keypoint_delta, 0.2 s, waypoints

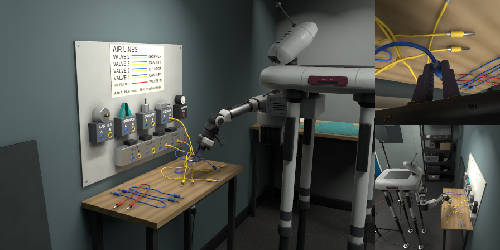R 42 521 1793, -47 88 -12, 27 1 -96, 14. Base. Camera 1491, 0 19 98, 100 0 0

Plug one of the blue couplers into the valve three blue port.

R489490490504498520486498545 B500500500
